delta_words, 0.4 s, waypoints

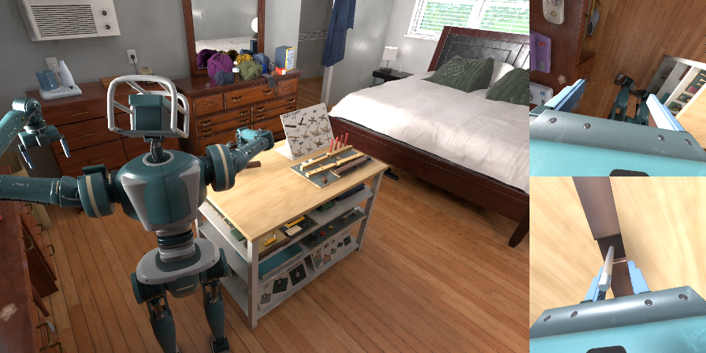R -101 918 1510, 0 100 1, -29 -1 96, 36. L -805 591 981, 0 100 0, 70 0 71, 110. Base. Camera 978, 1 55 83, 100 -3 0

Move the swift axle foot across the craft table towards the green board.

R right 63 down 1 near 49 cw 26 close 36 L right 0
